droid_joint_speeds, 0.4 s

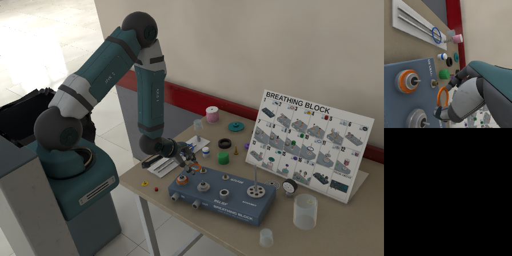R joints 3 56 137 -60 -46, 469 -35 124, 28 -44 -85, 85 53 0, 26, tips 15 17 124, 15 72 126, 6 45 63. Torso joints 840. Base. Camera -282 -839 996, 58 61 -54, 66 -74 -12

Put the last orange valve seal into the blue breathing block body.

[0.23, 0.19, -0.07, -0.12, 0.00, 0.89, 0.000, 0.000, 0.000, 0.000, 0.000, 0.000, 0.000, 0.000, 0.000, 0.000, 0.000, 0.000, 0.000]
